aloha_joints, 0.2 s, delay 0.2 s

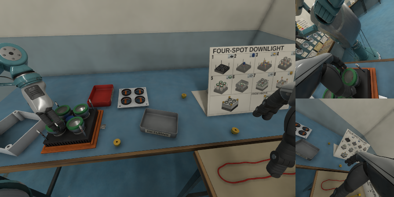R joints 119 28 -62 133 86 -115 99, 399 -93 250, 0 0 -100, 100 0 0, 96, tips 15 -12 123, 21 106 124, 4 106 125. L joints 93 108 -79 111 130 -96 -99, 284 451 96, 0 0 -100, 23 97 0, 61, tips 14 -9 124, 21 -85 126, 4 -84 125. Torso joints 178. Base. Camera 201 39 438, 67 35 -66, 46 -89 0
[1.628, 1.891, -1.376, 1.938, 2.271, -1.667, -1.723, 0.63, 0.014, -0.009, 0.124, 0.021, -0.085, 0.126, 0.004, -0.084, 0.125, 2.081, 0.495, -1.083, 2.322, 1.508, -2.014, 1.729, 1.00, 0.015, -0.012, 0.123, 0.021, 0.106, 0.124, 0.004, 0.106, 0.125, 0.178, 0.000, 0.000, 0.000]

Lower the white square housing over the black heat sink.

[1.647, 1.885, -1.286, 1.927, 2.312, -1.750, -1.659, 0.66, 0.015, -0.008, 0.124, 0.021, -0.086, 0.126, 0.004, -0.086, 0.125, 2.081, 0.495, -1.083, 2.322, 1.508, -2.014, 1.728, 1.00, 0.015, -0.012, 0.123, 0.021, 0.106, 0.124, 0.004, 0.106, 0.125, 0.178, 0.000, 0.000, 0.000]
